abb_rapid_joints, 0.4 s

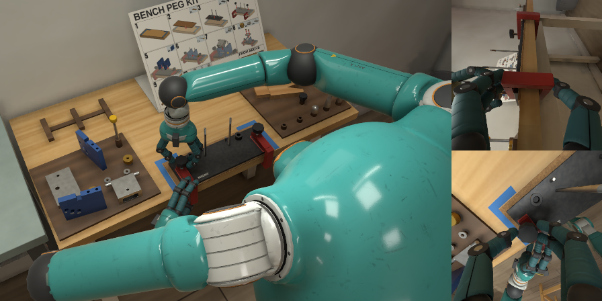R joints 95 10 -76 66 80 -85 -158, 459 117 61, 0 -1 -100, -59 -81 1, 30, tips 0 -23 146, 12 24 146, -12 23 147. L joints 50 60 -98 96 -117 -52 168, 397 123 -9, 53 -85 -1, 0 0 -100, 70, tips 0 46 145, 12 -42 147, -12 -42 147. Torso joints 461. Base. Camera -203 425 934, 54 -37 -75, -53 -85 3
T_ROB_R: MoveAbsJ [95.0,9.8,-75.9,66.3,80.3,-84.6,-158.2], vmax, fine, tool0;
T_ROB_R: g_MoveTo 29.8;
T_ROB_R: Set_thumb [0.0,-23.1,145.9];
T_ROB_R: Set_index [11.5,24.0,146.4];
T_ROB_R: Set_middle [-11.5,23.5,146.6];
T_ROB_L: MoveAbsJ [50.0,60.4,-98.4,95.9,-116.9,-51.8,168.3], vmax, fine, tool0;
T_ROB_L: g_MoveTo 70.4;
T_ROB_L: Set_thumb [0.0,45.6,145.4];
T_ROB_L: Set_index [11.5,-41.9,146.6];
T_ROB_L: Set_middle [-11.5,-41.9,147.1];
Set_torso [461.4];
Set_base [0.0,0.0,0.0];

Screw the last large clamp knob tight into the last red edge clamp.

T_ROB_R: MoveAbsJ [95.1,10.0,-76.3,66.5,80.4,-84.3,-141.3], vmax, fine, tool0;
T_ROB_R: g_MoveTo 12.0;
T_ROB_R: Set_thumb [0.0,-16.4,144.3];
T_ROB_R: Set_index [11.5,19.5,146.4];
T_ROB_R: Set_middle [-11.5,19.7,146.8];
T_ROB_L: MoveAbsJ [50.0,60.4,-98.4,96.0,-116.8,-51.7,168.4], vmax, fine, tool0;
T_ROB_L: g_MoveTo 55.5;
T_ROB_L: Set_thumb [0.0,19.8,141.5];
T_ROB_L: Set_index [11.5,-25.8,144.7];
T_ROB_L: Set_middle [-11.5,-25.5,145.1];
Set_base [0.0,0.1,0.0];
